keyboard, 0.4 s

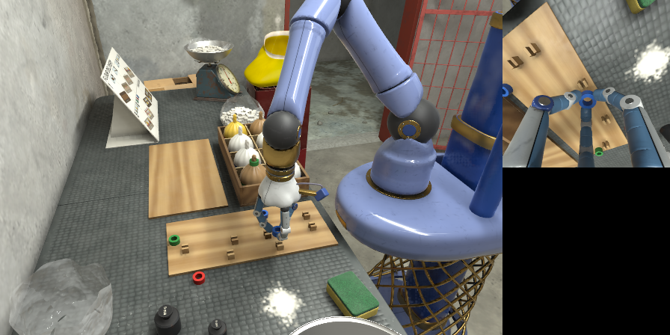R 55 557 618, 0 100 0, -72 0 -69, 20, tips 0 -16 146, 17 10 146, -15 9 146. Base. Camera 632, -1 53 85, 100 1 0

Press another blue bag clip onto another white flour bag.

> a18 r44 w84 x15
